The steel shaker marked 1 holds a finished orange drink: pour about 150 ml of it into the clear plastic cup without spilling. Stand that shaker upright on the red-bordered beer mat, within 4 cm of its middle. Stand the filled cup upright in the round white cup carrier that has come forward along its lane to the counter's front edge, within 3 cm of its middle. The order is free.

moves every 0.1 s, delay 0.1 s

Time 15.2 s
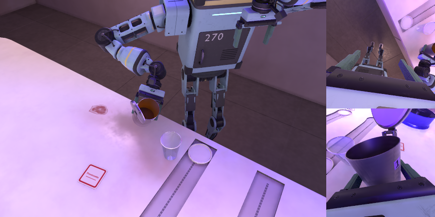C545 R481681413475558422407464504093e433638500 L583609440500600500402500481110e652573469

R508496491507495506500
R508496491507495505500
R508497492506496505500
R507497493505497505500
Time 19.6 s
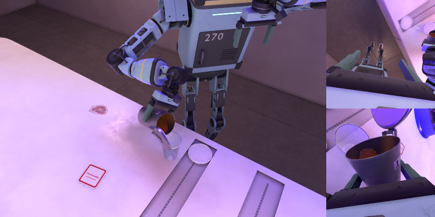C545 R491678402457576451426440471093e451648471 L583609440500600500402500481110e652573469

Re500495497
R500498501501500501500
R499497501501500501500e499493496
R500498501501500501500e499493496
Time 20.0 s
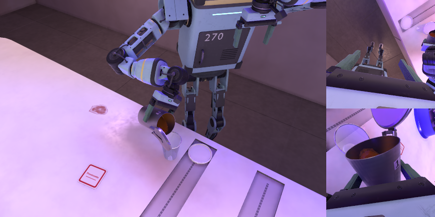C545 R491677402456576452427439470093e451646469 L583609440500600500402500481110e652573469

R501498500501500501500e500493496
R501497499501500501500e500493496
R500498500501500501500e500494496
R500498501501500501500e499495497
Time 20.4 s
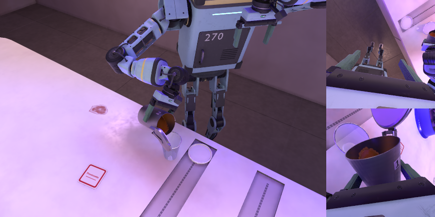C545 R492677402455576453427439469093e451643468 L583609440500600500402500481110e652573469

R500497500501500501500e500494497
R501497500501500502500e500494496
Re500494496
R501499501501500501500
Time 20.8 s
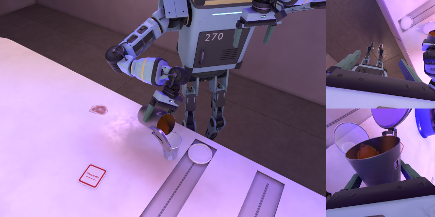C545 R492677402454576454428438468093e451641466 L583609440500600500402500481110e652573469

R500497500501500501500e500494497
R500498501501500501500e500493497
R500498501501500501500e500494497
R501498501501500501500e500495497
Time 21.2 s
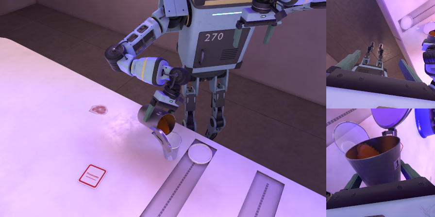C545 R492677402453577456429438467093e451638465 L583609440500600500402500481110e652573469

Re501494496
R501497500501500501500
Re501495497
R500498500501500501500
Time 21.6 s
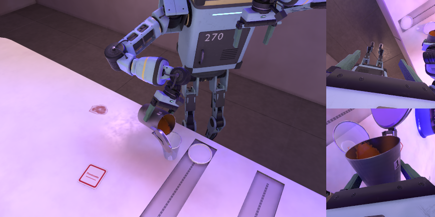C545 R492676402452577457430437466093e451636464 L583609440500600500402500481110e652573469

R500497500501500502500e500493497
Re501493496
R501497500500500501500
R500498500501500501500
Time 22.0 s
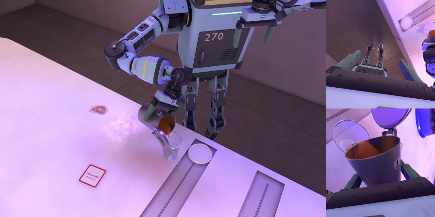C545 R492676402451576458431437465093e451634463 L583609440500600500402500481110e652573469

R500498500501500501500
R501498500501500501500e501495497
R501498501501500501500e501493496
R501497500501500501500e501494496
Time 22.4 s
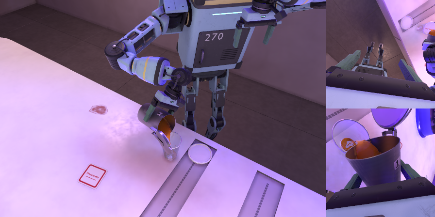C545 R492676402450576459432436464093e452633462 L583609440500600500402500481110e652573469

R500498501501500501500e501495497
R500497500500500501500e501494497
R501498500500500501500e501494497
R501499500501500501500
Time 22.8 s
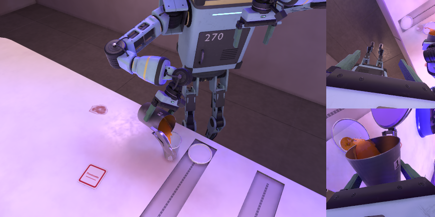C545 R492676402449576460433436463093e452630460 L583609440500600500402500481110e652573469

hold
hold
R500498501
hold
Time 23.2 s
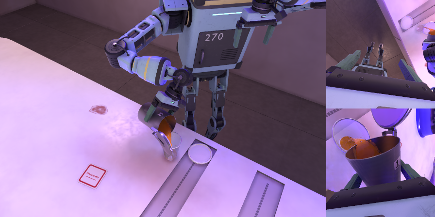C545 R492676402449576461433436462093e452630460 L583609440500600500402500481110e652573469

hold
hold
hold
hold
